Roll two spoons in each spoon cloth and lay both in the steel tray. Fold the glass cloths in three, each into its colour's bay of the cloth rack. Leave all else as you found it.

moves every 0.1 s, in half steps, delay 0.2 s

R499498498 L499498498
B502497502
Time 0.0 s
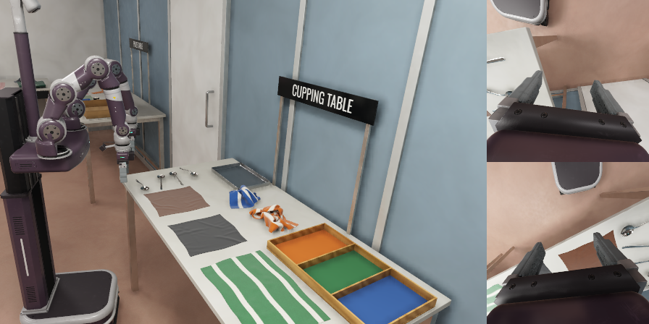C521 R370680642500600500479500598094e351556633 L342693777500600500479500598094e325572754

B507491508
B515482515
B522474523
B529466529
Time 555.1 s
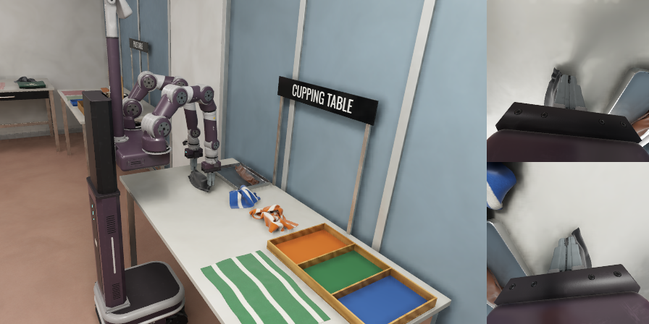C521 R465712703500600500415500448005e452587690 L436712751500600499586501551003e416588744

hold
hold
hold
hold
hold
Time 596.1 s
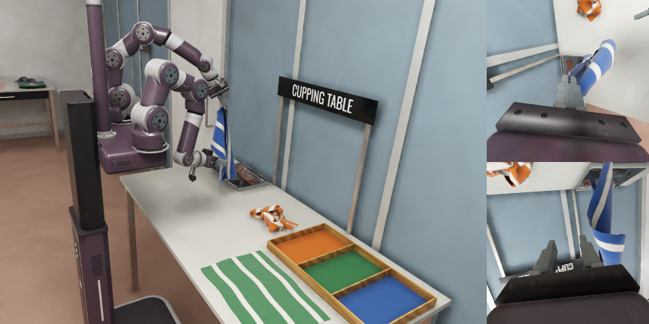C521 R482651636563531571425502566044e453566604 L483599674543587526415548478003e396521650

hold
hold
hold
hold
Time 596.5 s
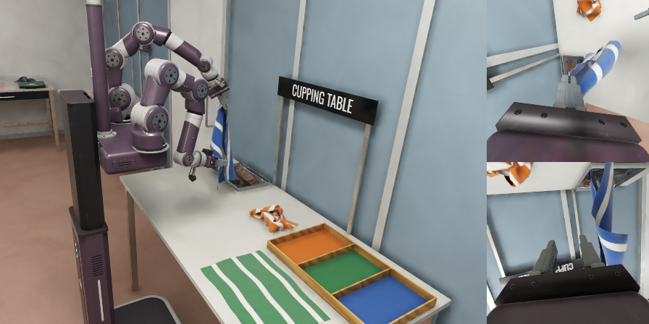C521 R482651636563531571425502566044e453566604 L483599674543587526415548478003e396521650

hold
hold
hold
hold
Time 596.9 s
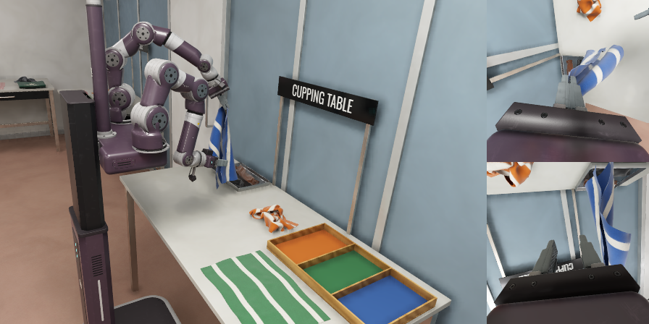C521 R482651636563531571425502566044e453566604 L483599674543587526415548478003e396521650

hold
hold
hold
hold
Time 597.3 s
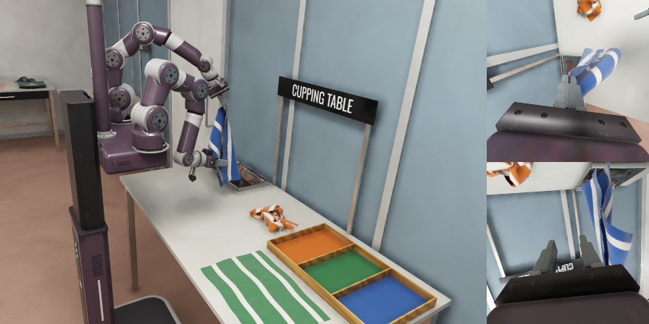C521 R482651636563531571425502566044e453566604 L483599674543587526415548478003e396521650

hold
hold
hold
hold
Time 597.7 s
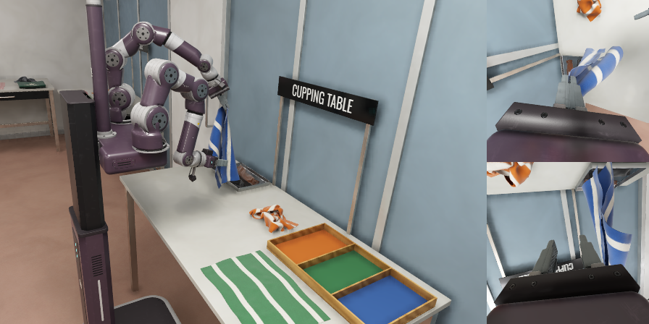C521 R482651636563531571425502566044e453566604 L483599674543587526415548478003e396521650

hold
hold
hold
hold
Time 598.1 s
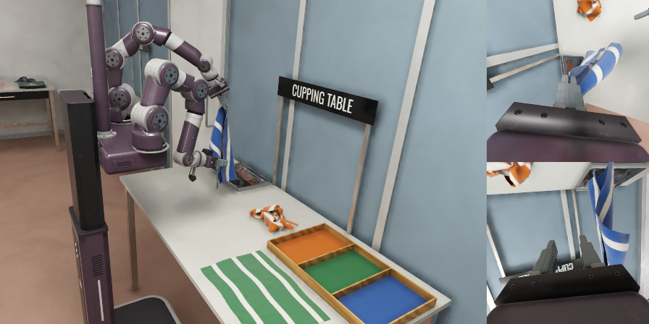C521 R482651636563531571425502566044e453566604 L483599674543587526415548478003e396521650

hold
hold
hold
hold
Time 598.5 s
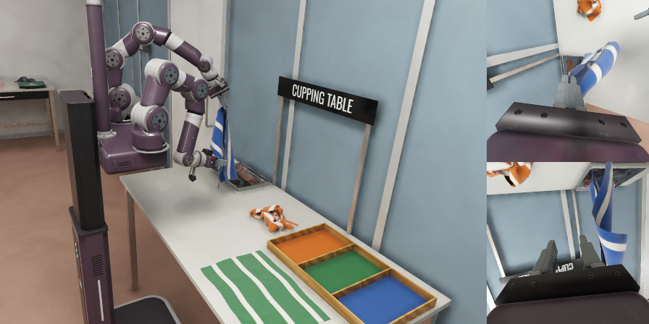C521 R482651636563531571425502566044e453566604 L483599674543587526415548478003e396521650

hold
hold
hold
hold
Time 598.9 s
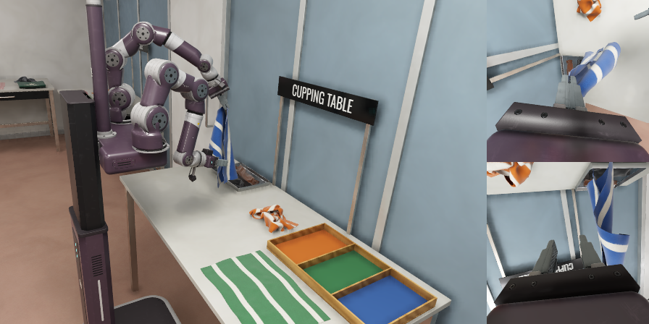C521 R482651636563531571425502566044e453566604 L483599674543587526415548478003e396521650

hold
hold
hold
hold
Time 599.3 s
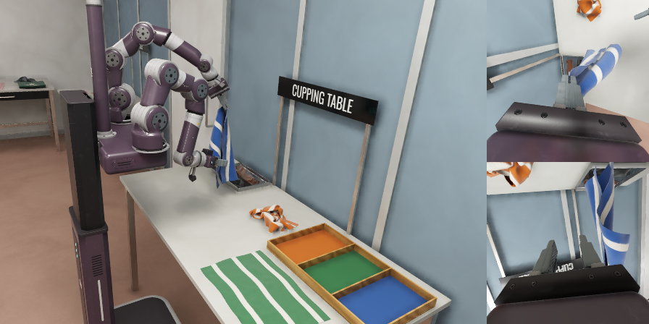C521 R482651636563531571425502566044e453566604 L483599674543587526415548478003e396521650

hold
hold
hold
hold
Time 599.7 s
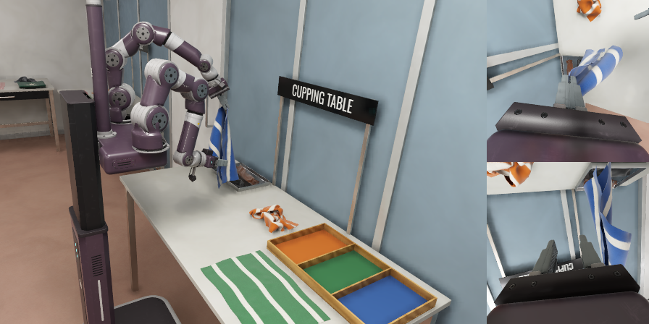C521 R482651636563531571425502566044e453566604 L483599674543587526415548478003e396521650

hold
hold
hold
hold
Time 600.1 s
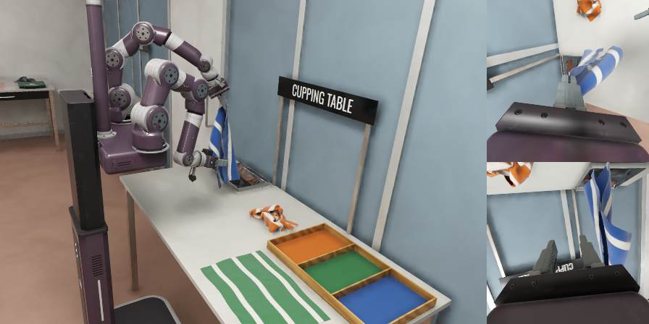C521 R482651636563531571425502566044e453566604 L483599674543587526415548478003e396521650

hold
hold
hold
hold
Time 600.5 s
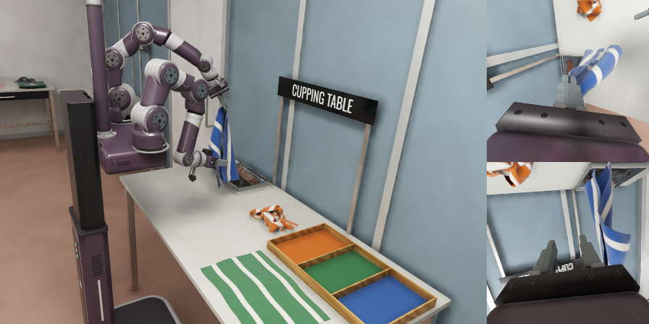C521 R482651636563531571425502566044e453566604 L483599674543587526415548478003e396521650

hold
hold
hold
hold
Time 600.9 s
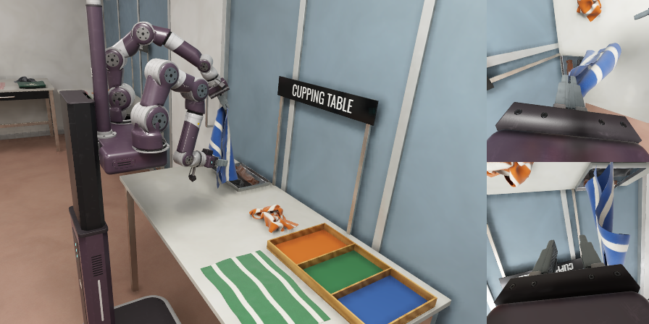C521 R482651636563531571425502566044e453566604 L483599674543587526415548478003e396521650

hold
hold
hold
hold
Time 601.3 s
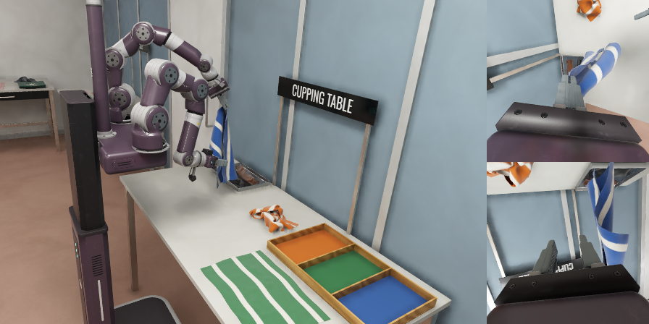C521 R482651636563531571425502566044e453566604 L483599674543587526415548478003e396521650

hold
hold
hold
hold
hold
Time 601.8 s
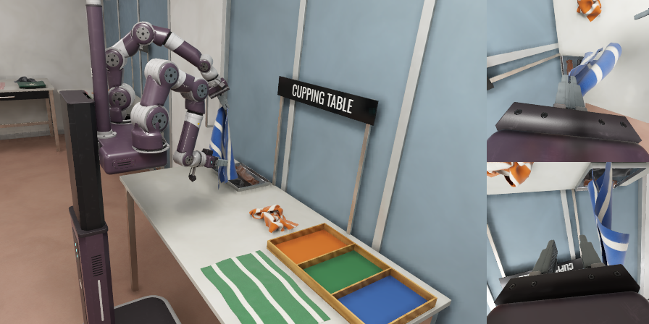C521 R482651636563531571425502566044e453566604 L483599674543587526415548478003e396521650

hold
hold
hold
hold
